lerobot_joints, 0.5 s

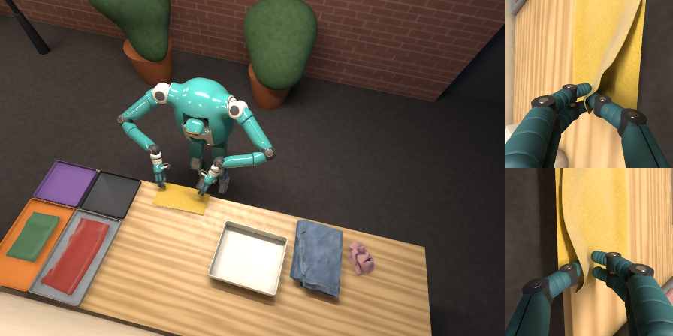R joints 34 55 -51 121 -156 54 -114, 462 -139 831, 63 35 -70, 74 0 67, 5, tips 0 -11 145, 12 11 147, -12 11 147. L joints 48 60 -57 124 -150 57 -106, 476 130 884, 63 -34 -70, -75 0 -66, 0, tips 0 4 146, 12 -5 147, -12 -2 147. Torso joints 486. Base. Camera 1102 514 2483, -48 -6 -87, -23 97 5
{"right_j1.pos": 34.3, "right_j2.pos": 54.8, "right_j3.pos": -50.8, "right_j4.pos": 121.2, "right_j5.pos": -156.2, "right_j6.pos": 53.5, "right_j7.pos": -114.2, "right_grip.pos": 4, "right_thumb_x.pos": 0.0, "right_thumb_y.pos": -11.2, "right_thumb_z.pos": 145.3, "right_index_x.pos": 11.5, "right_index_y.pos": 11.0, "right_index_z.pos": 146.6, "right_middle_x.pos": -11.5, "right_middle_y.pos": 11.4, "right_middle_z.pos": 146.8, "left_j1.pos": 47.7, "left_j2.pos": 60.0, "left_j3.pos": -57.3, "left_j4.pos": 124.4, "left_j5.pos": -149.7, "left_j6.pos": 56.6, "left_j7.pos": -106.4, "left_grip.pos": 0, "left_thumb_x.pos": 0.0, "left_thumb_y.pos": 4.0, "left_thumb_z.pos": 145.7, "left_index_x.pos": 11.5, "left_index_y.pos": -4.8, "left_index_z.pos": 146.9, "left_middle_x.pos": -11.5, "left_middle_y.pos": -1.9, "left_middle_z.pos": 146.7, "t1.pos": 486.2, "forward.pos": 0.0, "left.pos": 0.0, "turn_left.pos": 0.0}

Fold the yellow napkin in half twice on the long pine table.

{"right_j1.pos": 33.5, "right_j2.pos": 54.8, "right_j3.pos": -50.9, "right_j4.pos": 121.4, "right_j5.pos": -157.0, "right_j6.pos": 53.2, "right_j7.pos": -114.0, "right_grip.pos": 0, "right_thumb_x.pos": 0.0, "right_thumb_y.pos": -1.9, "right_thumb_z.pos": 145.4, "right_index_x.pos": 11.5, "right_index_y.pos": 1.9, "right_index_z.pos": 146.8, "right_middle_x.pos": -11.5, "right_middle_y.pos": 1.3, "right_middle_z.pos": 146.9, "left_j1.pos": 47.7, "left_j2.pos": 60.0, "left_j3.pos": -57.3, "left_j4.pos": 124.4, "left_j5.pos": -149.7, "left_j6.pos": 56.6, "left_j7.pos": -106.4, "left_grip.pos": 0, "left_thumb_x.pos": 0.0, "left_thumb_y.pos": -22.8, "left_thumb_z.pos": 127.8, "left_index_x.pos": 11.5, "left_index_y.pos": 16.6, "left_index_z.pos": 135.2, "left_middle_x.pos": -11.5, "left_middle_y.pos": 19.0, "left_middle_z.pos": 134.7, "t1.pos": 486.2, "forward.pos": 0.1, "left.pos": 0.0, "turn_left.pos": 0.0}
